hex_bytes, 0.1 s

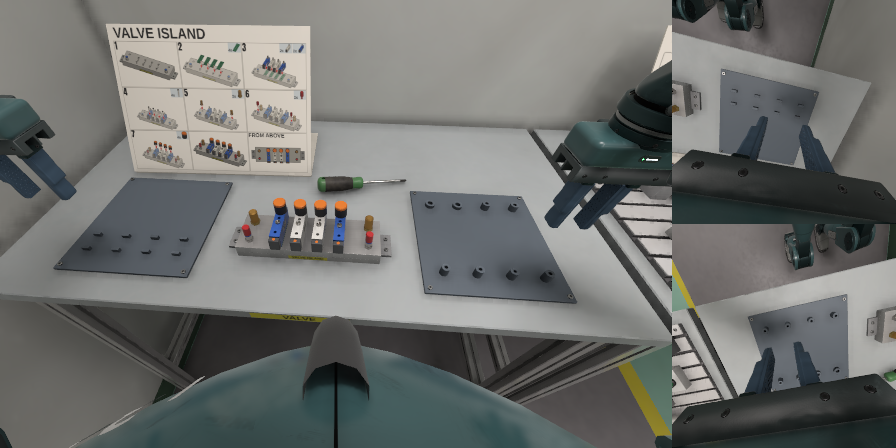R 305 272 256, -1 100 -1, -100 -1 6, 28. L -409 267 307, 0 100 1, -100 0 7, 45. Base. Head 0 48. Camera 422, 0 74 67, 100 0 0

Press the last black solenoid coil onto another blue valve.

done
